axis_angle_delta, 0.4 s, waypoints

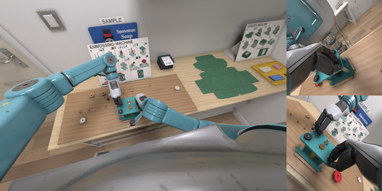R 343 -60 133, 6 1 -100, 99 10 6, 14, tips 11 33 123, 26 63 125, 6 61 124. L 413 57 132, -5 -1 -100, 99 13 -5, 13, tips 20 -33 123, 23 -60 124, 5 -62 125. Base. Camera 113 -16 622, 52 -13 -85, -24 -97 0

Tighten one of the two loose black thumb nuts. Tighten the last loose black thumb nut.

right position: -0.1 0.0 0.0; rotation: -0.13 0.09 -0.99 1.2; gripper: 0.0; thumb: 1.7 3.4 -1.6; index: -0.5 -1.9 -0.7; middle: 0.0 -1.5 -0.7
left position: -0.1 -0.1 0.1; rotation: 0.10 -0.06 -0.99 1.8; gripper: 0.1; thumb: -1.3 -3.3 -1.6; index: -0.2 1.3 -0.5; middle: 0.1 1.6 -0.7
base: 0.0 0.0 0.0
